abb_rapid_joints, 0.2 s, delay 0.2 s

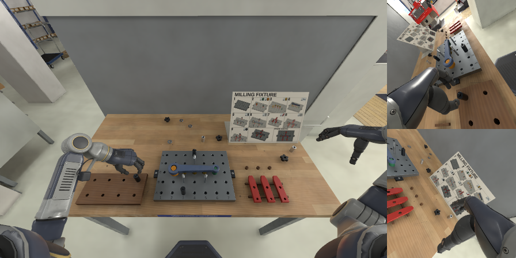R joints 63 57 -10 71 49 -112 -57, 431 -540 1094, 0 0 -100, 90 43 0, 96, tips 15 -12 123, 21 106 124, 4 106 125, -13 107 122, -28 104 102. L joints 72 39 -63 95 73 -98 -67, 412 264 960, 0 0 -100, -25 97 0, 34, tips 15 -22 124, 24 -72 126, 6 -71 125, -10 -40 66, -21 -39 59. Torso joints 669. Base. Head 0 46. Camera 114 -1 1531, 70 0 -72, 0 -100 0
T_ROB_R: MoveAbsJ [62.8,56.7,-9.6,70.6,49.1,-111.5,-57.3], vmax, fine, tool0;
T_ROB_R: g_MoveTo 96.0;
T_ROB_R: Set_thumb [15.0,-12.0,123.1];
T_ROB_R: Set_index [21.1,105.7,124.2];
T_ROB_R: Set_middle [4.0,106.2,125.3];
T_ROB_R: Set_ring [-12.5,106.7,121.6];
T_ROB_R: Set_little [-28.1,104.4,102.2];
T_ROB_L: MoveAbsJ [71.9,38.8,-63.3,94.5,72.8,-97.8,-66.7], vmax, fine, tool0;
T_ROB_L: g_MoveTo 34.2;
T_ROB_L: Set_thumb [14.6,-22.2,124.2];
T_ROB_L: Set_index [23.6,-71.7,125.7];
T_ROB_L: Set_middle [5.9,-71.1,124.9];
T_ROB_L: Set_ring [-9.9,-40.3,66.1];
T_ROB_L: Set_little [-21.0,-38.9,59.4];
Set_torso [668.8];
Set_base [0.0,0.0,0.0];
Set_head [-0.1,45.7];

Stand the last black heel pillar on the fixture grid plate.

T_ROB_R: Set_thumb [14.9,-11.9,123.1];
T_ROB_R: Set_index [21.1,105.6,124.3];
T_ROB_R: Set_middle [3.9,106.2,125.3];
T_ROB_R: Set_ring [-12.6,106.7,121.6];
T_ROB_R: Set_little [-28.2,104.3,102.2];
T_ROB_L: MoveAbsJ [72.3,37.4,-64.2,93.1,71.3,-96.6,-68.7], vmax, fine, tool0;
T_ROB_L: g_MoveTo 34.3;
T_ROB_L: Set_thumb [14.6,-22.3,124.2];
T_ROB_L: Set_index [23.6,-71.8,125.7];
T_ROB_L: Set_middle [5.8,-70.5,124.8];
T_ROB_L: Set_ring [-9.9,-40.4,66.2];
T_ROB_L: Set_little [-21.6,-38.9,59.3];
